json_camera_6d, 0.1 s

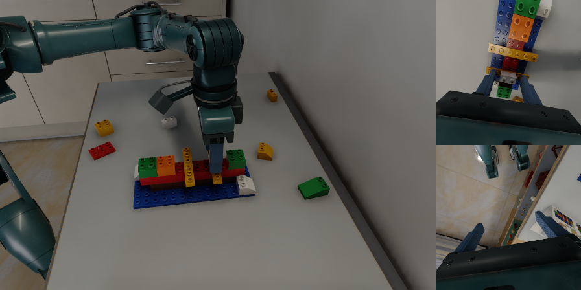R -393 61 190, -2 75 66, 73 -44 52, 110. L -8 18 561, -1 75 66, -15 -65 74, 51. Base. Camera 463, 2 -75 -66
{"right": {"position": [-0.393, 0.061, 0.190], "rotation": [-0.679, -0.493, 0.544, 0.734, -0.440, 0.518], "gripper": 0.110}, "left": {"position": [-0.008, 0.018, 0.561], "rotation": [-0.989, 0.086, -0.121, -0.148, -0.653, 0.742], "gripper": 0.051}, "base": [0.000, 0.000, 0.000]}

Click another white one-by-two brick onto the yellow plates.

{"right": {"position": [-0.393, 0.061, 0.190], "rotation": [-0.679, -0.493, 0.544, 0.734, -0.440, 0.518], "gripper": 0.110}, "left": {"position": [-0.007, 0.009, 0.555], "rotation": [-0.989, 0.086, -0.121, -0.148, -0.653, 0.743], "gripper": 0.051}, "base": [0.000, 0.000, 0.000]}
